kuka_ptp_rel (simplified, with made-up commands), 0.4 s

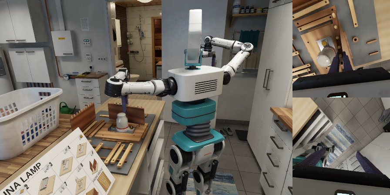R joints -7 122 33 104 -52 102 -150, 350 -368 319, 0 0 -100, 0 -100 0, 128. L joints 52 106 -43 132 -76 91 -108, 270 408 139, 0 0 -100, 66 -75 0, 14. Torso joints 408. Base. Camera -895 761 647, 86 -38 -33, -42 -91 -3

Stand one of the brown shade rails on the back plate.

L: PTP_REL {A1 -0.49, A2 0.48, A3 -1.41, A4 0.69, A5 -0.96, A6 -1.75, A7 0.06}
L: GRIP(0.1)
